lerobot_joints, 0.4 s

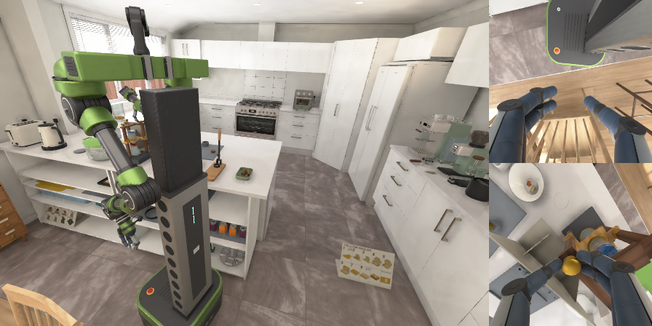R joints 10 65 43 -42 -108 -95, 744 -405 1226, 0 1 -100, 31 95 1, 23, tips 0 -20 144, 12 17 145, -12 22 146. L joints -4 -51 116 3 -105 4, 37 219 840, 0 0 -100, -100 0 0, 40, tips 0 29 145, 12 -28 146, -12 -28 146. Torso joints 767. Base. Camera -792 583 1675, 44 -78 -44, -86 -51 4
{"right_j1.pos": 9.8, "right_j2.pos": 64.7, "right_j3.pos": 42.9, "right_j4.pos": -41.6, "right_j5.pos": -108.5, "right_j6.pos": -95.5, "right_grip.pos": 18, "right_thumb_x.pos": 0.0, "right_thumb_y.pos": -20.3, "right_thumb_z.pos": 144.2, "right_index_x.pos": 11.5, "right_index_y.pos": 17.5, "right_index_z.pos": 145.4, "right_middle_x.pos": -11.5, "right_middle_y.pos": 21.7, "right_middle_z.pos": 146.2, "left_j1.pos": -4.3, "left_j2.pos": -50.8, "left_j3.pos": 115.8, "left_j4.pos": 2.8, "left_j5.pos": -104.9, "left_j6.pos": 4.2, "left_grip.pos": 31, "left_thumb_x.pos": 0.0, "left_thumb_y.pos": 28.8, "left_thumb_z.pos": 145.0, "left_index_x.pos": 11.5, "left_index_y.pos": -27.9, "left_index_z.pos": 146.4, "left_middle_x.pos": -11.5, "left_middle_y.pos": -27.9, "left_middle_z.pos": 146.4, "t1.pos": 766.8, "forward.pos": 0.0, "left.pos": 0.0, "turn_left.pos": 0.0}

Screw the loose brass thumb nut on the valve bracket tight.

{"right_j1.pos": 12.1, "right_j2.pos": 51.1, "right_j3.pos": 70.5, "right_j4.pos": -22.4, "right_j5.pos": -87.7, "right_j6.pos": -149.4, "right_grip.pos": 21, "right_thumb_x.pos": 0.0, "right_thumb_y.pos": -22.2, "right_thumb_z.pos": 144.2, "right_index_x.pos": 11.5, "right_index_y.pos": 20.9, "right_index_z.pos": 145.4, "right_middle_x.pos": -11.5, "right_middle_y.pos": 23.7, "right_middle_z.pos": 146.2, "left_j1.pos": -4.5, "left_j2.pos": -50.9, "left_j3.pos": 115.8, "left_j4.pos": 2.9, "left_j5.pos": -104.8, "left_j6.pos": 4.4, "left_grip.pos": 32, "left_thumb_x.pos": 0.0, "left_thumb_y.pos": 29.1, "left_thumb_z.pos": 145.1, "left_index_x.pos": 11.5, "left_index_y.pos": -27.3, "left_index_z.pos": 146.5, "left_middle_x.pos": -11.5, "left_middle_y.pos": -27.3, "left_middle_z.pos": 146.5, "t1.pos": 766.9, "forward.pos": 0.1, "left.pos": -0.1, "turn_left.pos": 0.0}
